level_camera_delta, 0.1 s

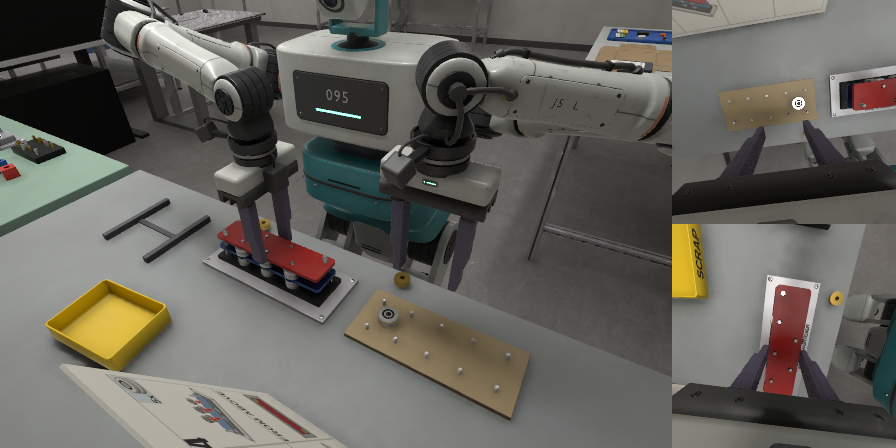R -130 423 518, 0 100 0, 55 0 83, 56. L 108 378 397, 0 100 1, -83 0 55, 70. Base. Camera 492, -3 60 80, 100 5 0

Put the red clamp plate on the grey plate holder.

R500491500500500500490 L500500500500500500500 B500500500
